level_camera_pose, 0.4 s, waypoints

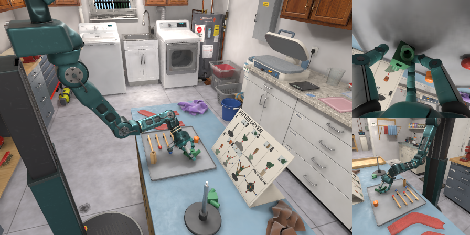R 89 800 949, 49 87 10, -20 0 98, 39, tips 0 -63 153, 9 5 152, -9 5 153. Base. Camera 834, 0 52 85, 100 -1 0
R522700487549587510480500598039t500500500i500500500m500500500 B500500500

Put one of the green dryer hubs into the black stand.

R522700487549587510480500598035t500512500
